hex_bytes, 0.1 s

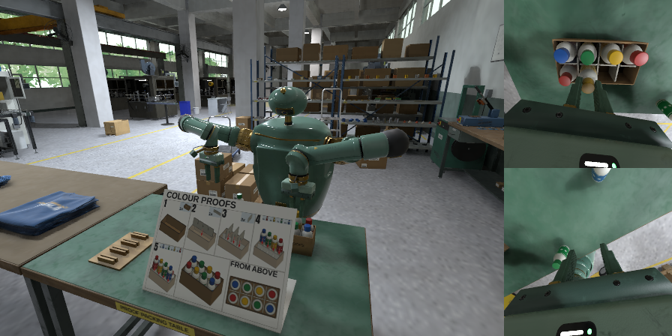R -181 412 1111, 0 100 0, -79 0 62, 45. L 158 456 863, 0 100 0, -86 0 52, 22. Base. Camera 1432, 0 31 95, 100 1 0

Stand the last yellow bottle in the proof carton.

8008008008008008009858037FF81D800800800D93800800800
